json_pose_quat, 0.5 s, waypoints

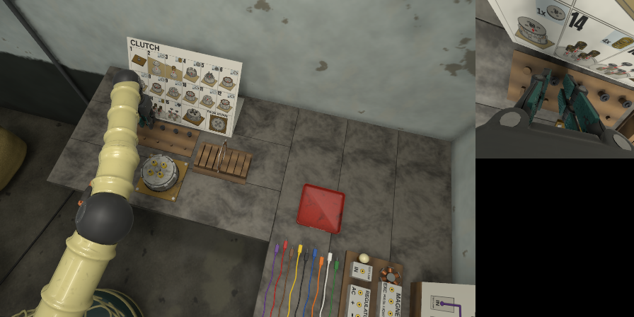R 955 -6 48, 0 0 -100, 20 -98 0, 25. Base. Camera 543 -581 1071, 37 17 -91, 41 -91 0
{"arm": {"position": [0.955, -0.006, 0.048], "rotation": [0.001, 0.995, 0.100, 0.000], "gripper": 0.025}, "base": [0.000, 0.000, 0.000]}

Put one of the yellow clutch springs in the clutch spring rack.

{"arm": {"position": [0.887, -0.070, 0.105], "gripper": 0.024}}
